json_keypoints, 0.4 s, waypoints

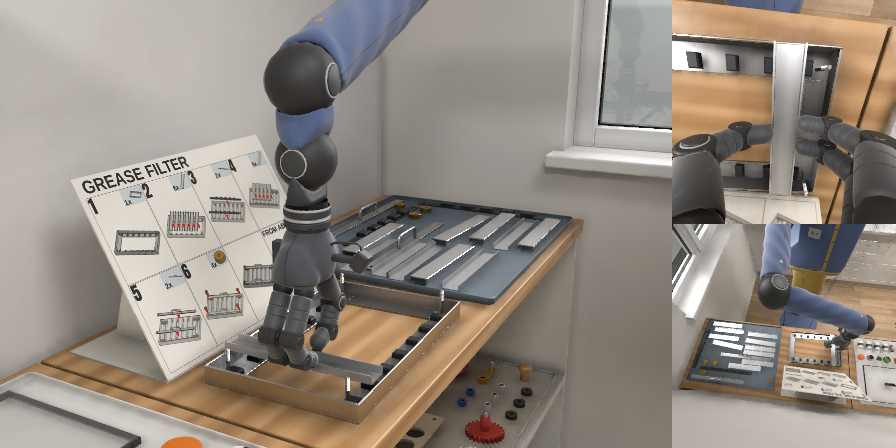R 596 235 44, 0 0 -100, -11 99 0, 26, tips 0 -24 159, 15 24 160, -15 24 160. Base. Camera 56 973 488, 54 -80 -28, -83 -56 -1
{"arm": {"points": [595.9, 235.1, 164.2, 598.9, 212.4, 44.2, 594.0, 258.2, 44.2], "thumb": [0.0, -24.2, 158.8], "index": [15.2, 24.3, 160.0], "middle": [-15.2, 24.3, 160.0]}, "base": [0.0, 0.0, 0.000]}

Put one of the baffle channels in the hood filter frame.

{"arm": {"points": [596.0, 235.0, 153.7, 598.4, 219.6, 33.7, 595.1, 250.6, 33.7], "thumb": [0.0, -12.1, 151.9], "index": [15.2, 13.9, 155.1], "middle": [-15.2, 13.8, 155.0]}}
